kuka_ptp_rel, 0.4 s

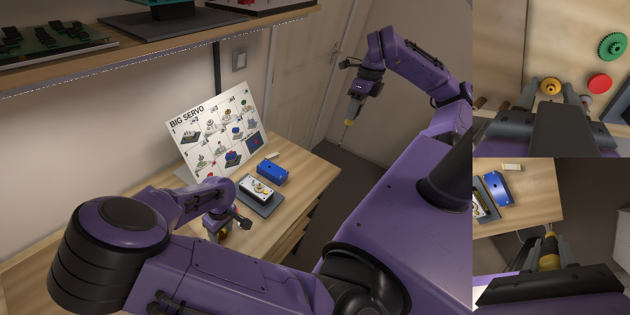R joints 127 86 89 131 2 -153 -66, 319 -319 1140, 0 0 -100, 2 -100 0, 30. L joints 129 38 32 125 -64 -57 88, 397 189 873, 0 -1 -100, 11 -99 1, 53. Torso joints 751. Base. Camera 108 388 1523, 54 -49 -68, -67 -75 1

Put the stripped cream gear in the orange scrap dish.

R: PTP_REL {A1 0.10, A2 -0.07, A3 0.01, A4 -0.11, A5 0.26, A6 -0.22, A7 0.18}
R: GRIP(20.4)
L: PTP_REL {A1 10.52, A2 1.82, A3 3.74, A4 1.37, A5 14.75, A6 -10.03, A7 -1.87}
SET_torso({t1 -0.8})
